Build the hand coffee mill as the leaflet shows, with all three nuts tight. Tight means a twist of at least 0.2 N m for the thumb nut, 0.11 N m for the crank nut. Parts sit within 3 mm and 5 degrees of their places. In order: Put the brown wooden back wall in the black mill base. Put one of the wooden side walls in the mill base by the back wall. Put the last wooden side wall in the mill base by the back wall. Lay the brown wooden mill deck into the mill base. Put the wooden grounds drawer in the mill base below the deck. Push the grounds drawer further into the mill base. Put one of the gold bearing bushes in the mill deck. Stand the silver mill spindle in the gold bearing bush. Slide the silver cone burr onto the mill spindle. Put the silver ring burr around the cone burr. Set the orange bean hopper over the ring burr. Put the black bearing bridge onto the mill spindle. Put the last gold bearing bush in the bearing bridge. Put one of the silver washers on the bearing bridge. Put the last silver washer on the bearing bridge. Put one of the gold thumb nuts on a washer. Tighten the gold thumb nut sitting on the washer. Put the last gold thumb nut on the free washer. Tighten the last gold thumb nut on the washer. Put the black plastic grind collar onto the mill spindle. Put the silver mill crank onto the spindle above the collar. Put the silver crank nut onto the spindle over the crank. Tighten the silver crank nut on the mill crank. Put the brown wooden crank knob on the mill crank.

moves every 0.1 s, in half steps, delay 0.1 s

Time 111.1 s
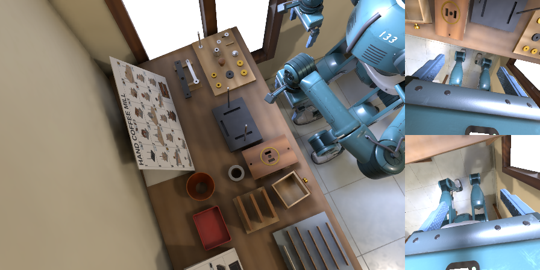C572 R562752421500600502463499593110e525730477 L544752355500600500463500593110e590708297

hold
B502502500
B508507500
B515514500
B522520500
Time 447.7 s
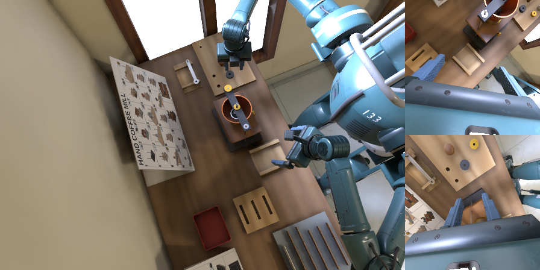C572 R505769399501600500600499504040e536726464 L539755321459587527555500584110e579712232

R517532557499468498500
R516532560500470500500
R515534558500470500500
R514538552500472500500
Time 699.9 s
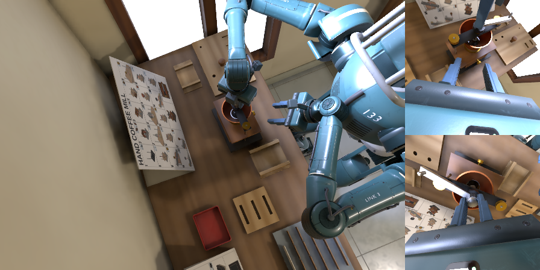C572 R505759359501600498588498452022e510716434 L532757349433570524533500594046e553713262

R500500500500444500500
R500500500500454500500e501496502
R500500500500466500500
R500500500500478500500
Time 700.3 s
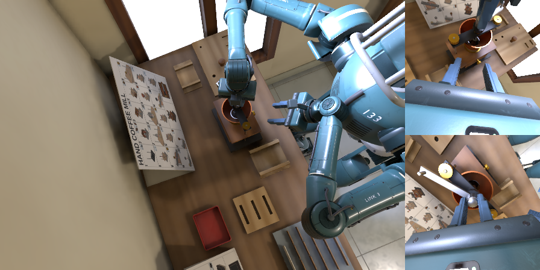C572 R506759359502600499599498489022e510717433 L532757349433570524534500594046e553713262

R500500500500490500500
hold
hold
L494502501499500503500
L486502503501500506500
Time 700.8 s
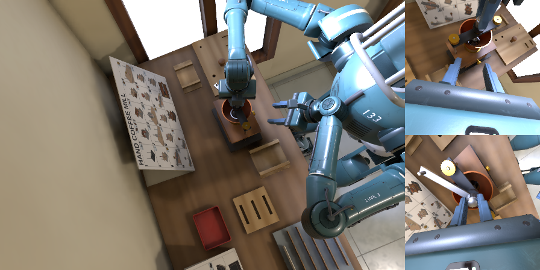C572 R506759359502600499600498496022e510717433 L532757349433570524533500594046e553713262

L477504508503500510500
L468504513505500513500
L462504515506500515500
L461504513506500515500
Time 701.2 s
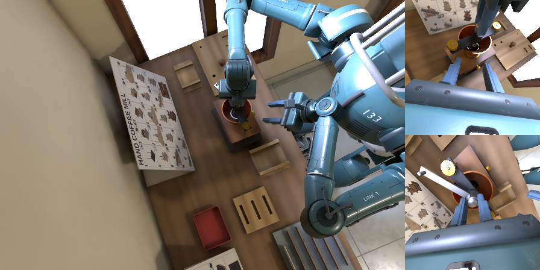C572 R506759359502600499600498496022e510717433 L527758351428565526533500594046e552715263

L461506513507502517500
L462508515505502518500
L461508516505500518500
L461506516507500517500
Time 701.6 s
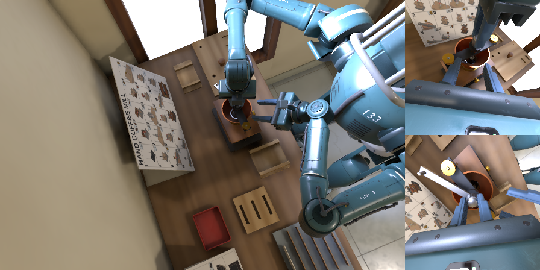C572 R506759359502600499600498496022e510717433 L518759354421554529534500594046e552718264

L464506514506500515500
L469504511506500515500e496508509
L480502509504502511500e496470516
L488500507502502508500e495438524
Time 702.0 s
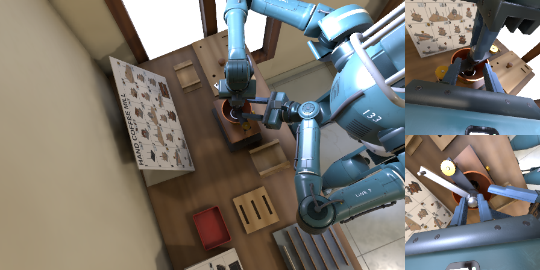C572 R506759359502600499600498496022e510717433 L511760357415543531534499594046e551722266

L494500501e498452517
Le501482506
hold
hold
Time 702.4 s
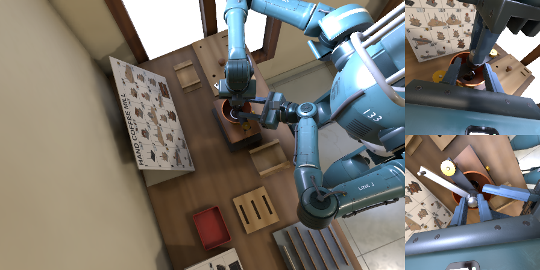C572 R506759359502600499600498496022e510717434 L509761357414540532535500594046e550713269

hold
L500500500
hold
L498500501
L497502502
L496502505
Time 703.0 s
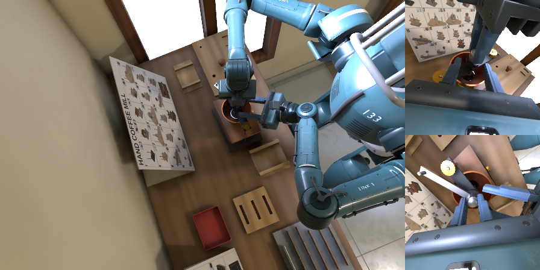C572 R506759359502600499600498496022e510717433 L509760357414540532535500594046e550713269

L494504506
L491504505e498494508
L491506505e497492511
L490504506e497494511
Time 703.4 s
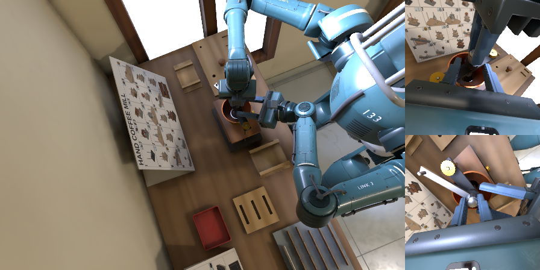C572 R506759359502600499600498496022e510717433 L507761358414540532535500594046e550713270

L490506506e499496510
L490504506e499496510
L490504503e500498507
L492504502e499496505
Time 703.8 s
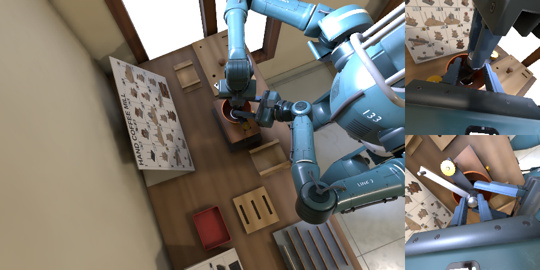C572 R506759359502600499600498496022e510717433 L505762360414540532535500594046e549712273

L492504502e499496510
L492504502e499494510
L494504501e500496507
Le500496504
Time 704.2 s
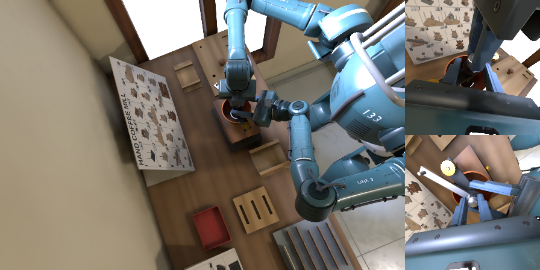C572 R506759359502600499600498496022e510717433 L503763360414540532535500594046e549711274

hold
hold
hold
L500500500500500500494
hold
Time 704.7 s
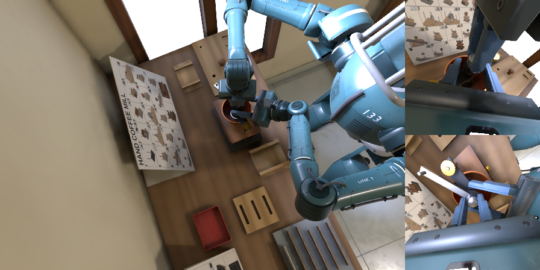C572 R506759359502600499600498496022e510717433 L503763360414540532535500594046e549710274

L500500500500500500494
hold
L500500500500500500494
hold
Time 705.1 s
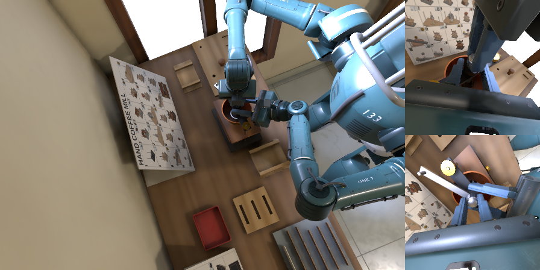C572 R506759359502600499600498496022e510717433 L503763360414540532535500594036e549710274

L500500500500500500494
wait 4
R500500500500504500500
R499500498500506500500
R499502498500506500500
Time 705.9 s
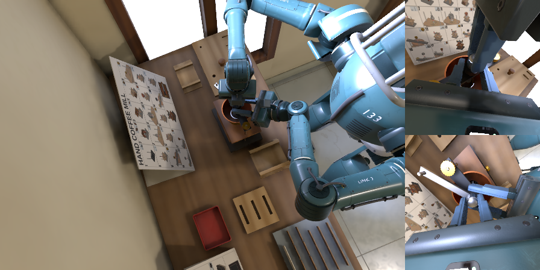C572 R506759359502600499600498494022e510717433 L503763360414540532535500594033e549710274

R500500500500506500500
R500500500500506500500 L501500502
hold
hold
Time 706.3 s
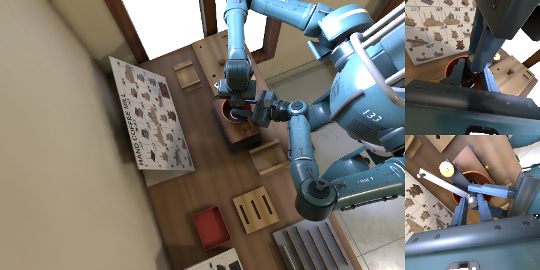C572 R506759359502600499600498491022e510717433 L503763360414540532535500594033e549710274

R500500500500502500500
R500500500500504500500
hold
hold
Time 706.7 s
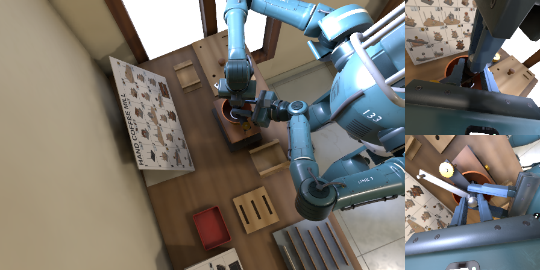C572 R506759359502600499599498489022e510717433 L503763360414540532535500594033e549710274

R500500500500504500500
R500500500500506500500
R499500498500506500500
R499500498500506500500
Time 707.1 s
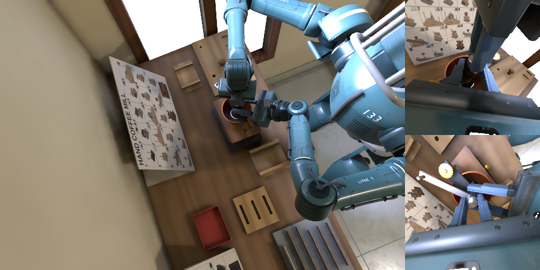C572 R506759359502600499599498486022e510717434 L503763360414540532535500594033e549710274

hold
hold
R499500498500502500500
R499500498500504500500
